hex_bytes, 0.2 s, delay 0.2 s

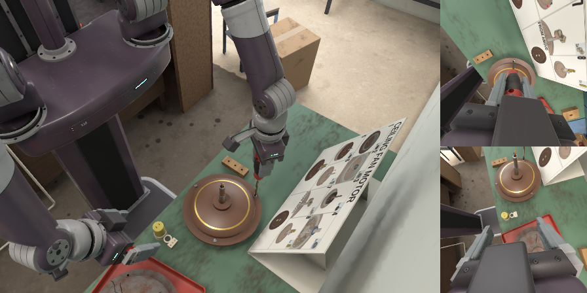R -174 659 272, 39 82 42, 73 0 -68, 94. L 99 667 447, 0 100 0, 26 0 -97, 34. Base. Camera 865, 0 80 60, 100 0 0

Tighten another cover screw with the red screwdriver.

8008008008008008000007FE8058007FE804927C04800800800
